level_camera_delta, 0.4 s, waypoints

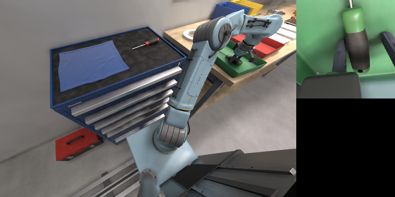R 524 391 540, -3 99 11, 93 -2 38, 56. Base. Camera 1309, 0 84 55, 100 0 0

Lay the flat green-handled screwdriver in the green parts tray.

R500450490500500500505 B500500500
